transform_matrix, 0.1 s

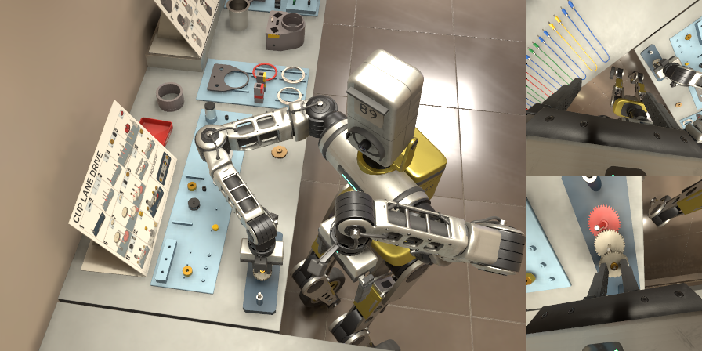R 353 -32 65, 0 0 -100, -80 61 0, 23. L 331 231 474, 0 0 -100, 0 -100 0, 110. Base. Camera 714 584 1482, -30 -50 -81, -85 52 -1
right matrix: -0.606 -0.796 -0.002 0.353 -0.796 0.606 0.000 -0.032 0.002 0.001 -1.000 0.065; gripper: 0.023
left matrix: 1.000 0.000 0.000 0.331 0.000 -1.000 0.000 0.231 0.000 0.000 -1.000 0.474; gripper: 0.110
base: 0.000 0.000 0.000

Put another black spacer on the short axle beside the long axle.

right matrix: -0.606 -0.796 -0.002 0.353 -0.796 0.606 -0.001 -0.033 0.002 0.001 -1.000 0.087; gripper: 0.026
